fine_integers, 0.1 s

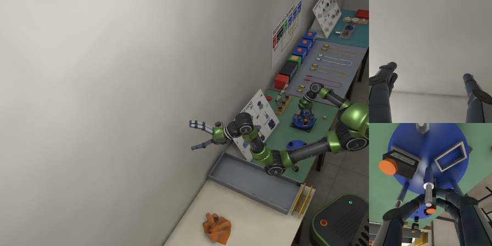R 581 -53 881, -28 20 -94, -55 -83 -1, 15, tips 0 -16 145, 12 17 146, -12 16 146. L 451 812 1509, 55 83 12, -4 17 -98, 126, tips 0 75 145, 12 -74 147, -12 -74 146. Base. Camera -433 1137 2592, 66 -22 -72, -50 -84 -20
58093,-5271,88073,-28580,8569,5049,1526,0,-1609,14513,1152,1681,14555,-1152,1573,14649,45118,81226,150855,-13651,5077,-3692,12610,0,7517,14544,1152,-7364,14674,-1151,-7367,14630,0,0,0

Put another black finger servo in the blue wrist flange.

58195,-5376,87709,-28493,8626,5362,16,0,-644,14167,1152,1069,14351,-1152,624,14323,45124,81206,150861,-13651,5076,-3692,12610,0,7519,14542,1151,-7410,14652,-1151,-7464,14627,4,-23,-3
